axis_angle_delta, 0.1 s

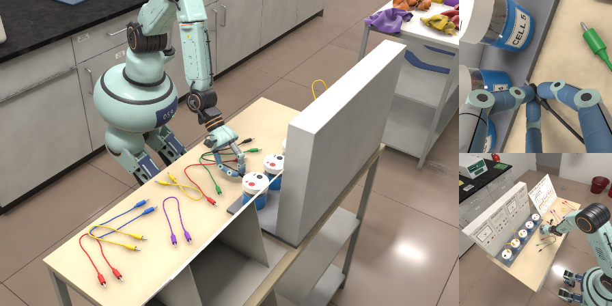R 505 -285 40, 70 -27 -67, -62 24 -74, 8, tips 0 -10 143, 12 4 144, -12 4 144. Base. Camera 1004 -1303 984, -37 70 -61, 88 48 2

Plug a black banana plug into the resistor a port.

position: 0.0 0.0 0.2; gripper: 0.0; thumb: 0.0 0.0 0.0; index: -0.7 -0.1 -0.3; middle: 0.7 -0.1 -0.3
base: 0.0 0.0 0.0
